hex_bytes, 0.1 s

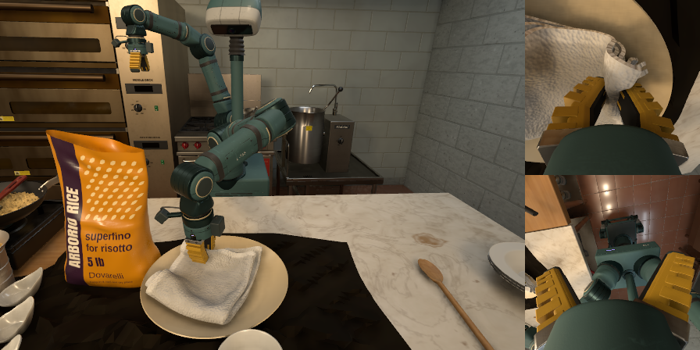R -482 42 1220, 0 100 0, -8 0 100, 87. L -134 426 583, 3 99 14, 25 -15 96, 11. Camera 490, 1 36 93, 100 -2 0

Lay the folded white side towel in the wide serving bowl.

80080080080080080000A8007E57FD8097F87FBC0A
